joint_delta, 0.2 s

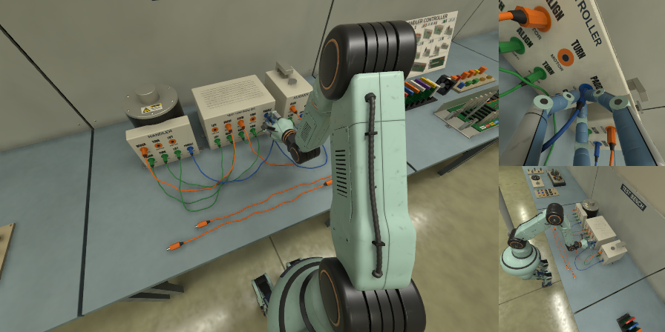R joints 19 37 125 -22 -65 67, 585 -131 115, 96 1 -28, 14 -86 48, 9, tips 0 -12 146, 11 7 147, -11 6 146. Torso joints 280. Base. Head -22 55. Camera 39 183 669, 53 -22 -82, -38 -93 0

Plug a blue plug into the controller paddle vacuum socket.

R498501496501504501491t500512493i482490489m517491489
